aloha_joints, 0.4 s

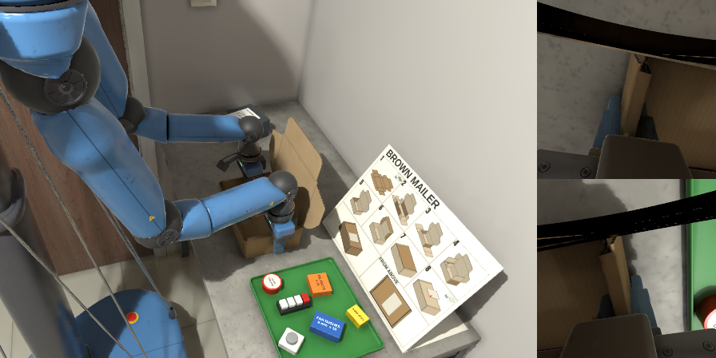R joints -16 11 75 -1 -83 16, 496 -97 822, 5 0 -100, 1 -100 0, 13. L joints -12 9 78 0 -84 13, 495 131 826, 6 -1 -100, 2 -100 1, 17. Torso joints 788. Base. Camera 135 -760 1726, 32 68 -66, 93 -35 9
[-0.202, 0.165, 1.358, -0.003, -1.466, 0.221, 0.18, -0.285, 0.200, 1.300, -0.014, -1.450, 0.277, 0.14, 0.788, 0.000, 0.000, 0.000]

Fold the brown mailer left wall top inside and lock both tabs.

[-0.201, 0.166, 1.346, -0.017, -1.458, 0.225, 0.08, -0.286, 0.203, 1.297, -0.012, -1.451, 0.275, 0.00, 0.787, 0.000, 0.000, 0.000]
